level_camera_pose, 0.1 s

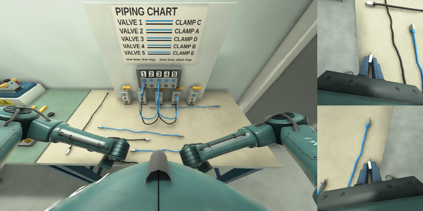R 216 552 182, 52 82 24, 43 0 -91, 11. L -257 552 193, -56 81 18, 31 0 95, 11. Base. Head 0 45. Camera 567, 0 71 71, 100 0 0
R554638295552582524543500409011 L436638298444581518531500595011 B500500500 E500500

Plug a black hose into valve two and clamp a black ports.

R554639295551583524543500410000 L436639298445581518531500595000 E500499
